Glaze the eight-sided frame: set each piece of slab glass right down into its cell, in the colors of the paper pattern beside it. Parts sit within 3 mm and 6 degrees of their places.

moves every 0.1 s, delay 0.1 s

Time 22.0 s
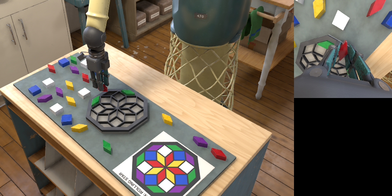C542 R451725524500600501551499586026e478566582

R516502466499491499500e505511485
R511503476499493500500e502509489
R506501487499496500500
hold
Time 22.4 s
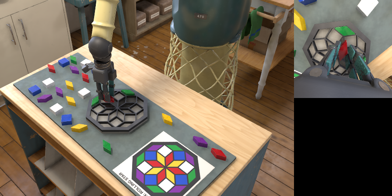C542 R458726509500600500539500592026e482571575

hold
hold
R499505500
R499509500
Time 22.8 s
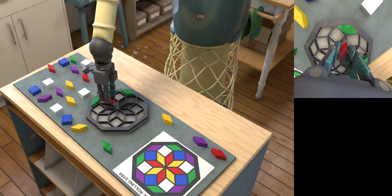C542 R458726508500600500538500593026e481571574

R499511500
R500510499
R500509500
R500508501
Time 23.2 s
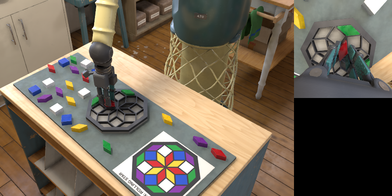C542 R458730508500600500538500593026e480574572

R500507501
R501505500
R501502500
hold
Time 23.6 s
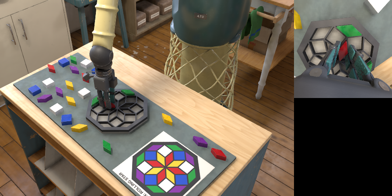C542 R458734508500600500538500593026e479576570

hold
R500500500500500500514
R500500500500500500507
hold
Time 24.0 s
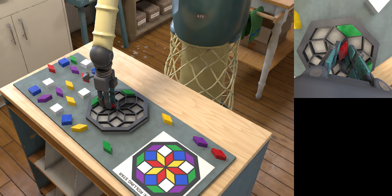C542 R458734508500600500538500593026e479576570

hold
hold
hold
R500497500
R500492500
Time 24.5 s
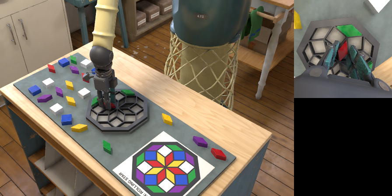C542 R458734508500600500538500593033e479576570

R497487502
R490484505500501500500
R481487509500502500509
R472493513500502500500
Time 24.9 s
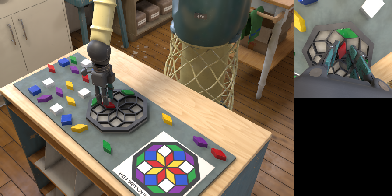C542 R456729509500600500538500592033e479573574

R464498516500502500500
R459500519500502500500e477501512
R456500520500502500500
R455500521501502500500
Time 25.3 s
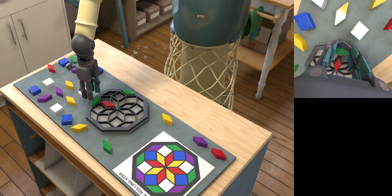C542 R438727517501600500542500591042e469572580

R455500521501502501500
R455500521500502501500
R455501520500503501500
R455503521
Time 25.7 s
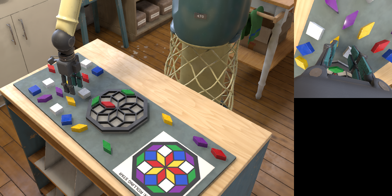C542 R418727526500600500545500589042e457574587

R460505518500502500500e478509512
R470506514500502500500
R482505508
R493502503
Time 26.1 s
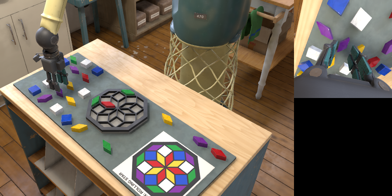C542 R403729532501600500547500588042e447578593

hold
hold
hold
R501507500500501500500
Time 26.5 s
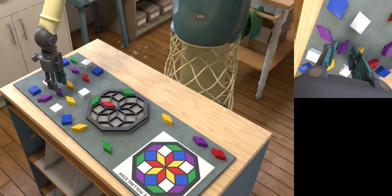C542 R401730533500600500547500588042e445578593

R501514501500502500500
R500514500
R500510500
R501506500
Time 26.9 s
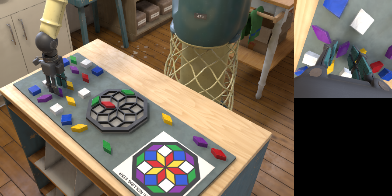C542 R401735533500600500549500587042e444581591

R501502500
hold
R500499500500500500478
hold
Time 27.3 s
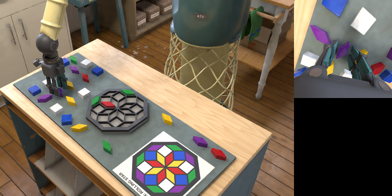C542 R401736533500600500549500587042e444582590

hold
hold
R501499500
R501493500
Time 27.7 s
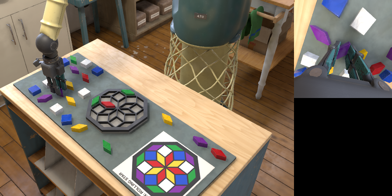C542 R401736533500600500549500587026e444582590

R501486499
R506479495500502500504
R513476490500503500500
R520479483500504501500
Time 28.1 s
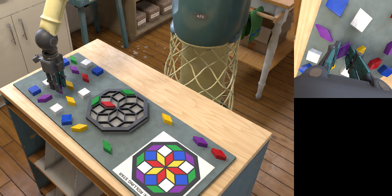C542 R402730532500600500551500586026e446579592

R525486478500505500500
R530493473501505500500
R533498470500506500500e528500475
R534500469500506500500
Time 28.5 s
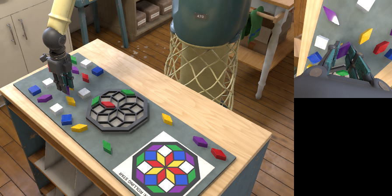C542 R414724521500600500557500582026e456575587

R536499468500505500500
R535498468500505500500
R534499468499506500500
R534501469499506499500
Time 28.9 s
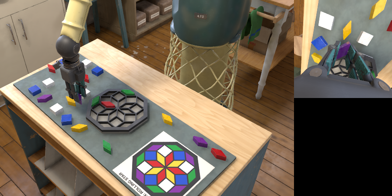C542 R429724507500600500564500577026e468576576

R534502470500505499500e526507480
R528502476500504500500
R520502482500504500500
R510501491
